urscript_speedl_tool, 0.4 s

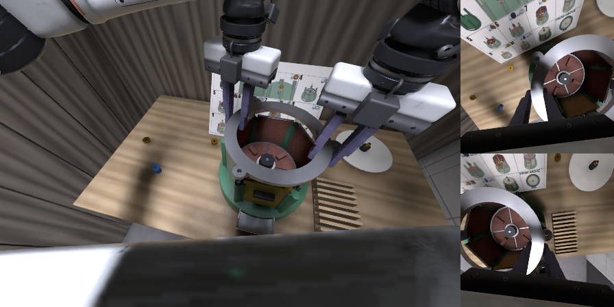R 198 274 179, -2 100 -4, 87 0 -50, 29. L 15 278 287, -2 100 -4, 87 0 -50, 29. Base. Head -3 56. Camera 522, 0 83 56, 100 0 0

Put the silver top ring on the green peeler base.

speedl(in_tool([0.000, 0.001, 0.013, -0.01, 0.01, 0.01]), a=5) # right
rq_move(255) # right
speedl(in_tool([-0.001, 0.003, 0.011, 0.00, 0.00, 0.00]), a=5) # left
rq_move(255) # left
set_base([0.000, 0.000, 0.000])
set_head([0.00, 0.00])
